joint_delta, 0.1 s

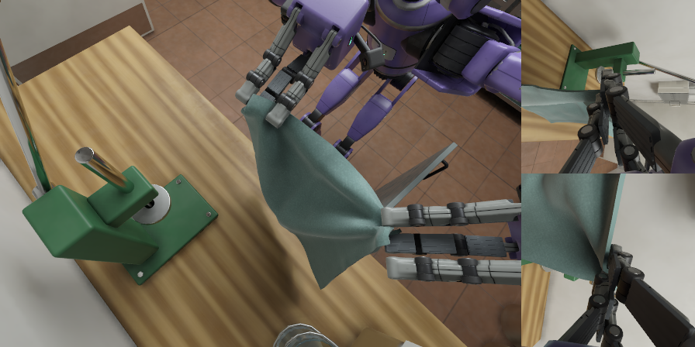R joints 131 49 -50 107 -140 97 -24, 689 42 1310, 95 10 -31, 31 3 95, 0. L joints 149 94 -88 75 -43 63 57, 709 279 1321, 59 -66 -47, 31 -35 88, 0. Torso joints 337. Camera 855 180 1605, -29 -21 -93, -71 70 7

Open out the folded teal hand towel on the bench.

R500500500500500500501500 L500500500500500500500505
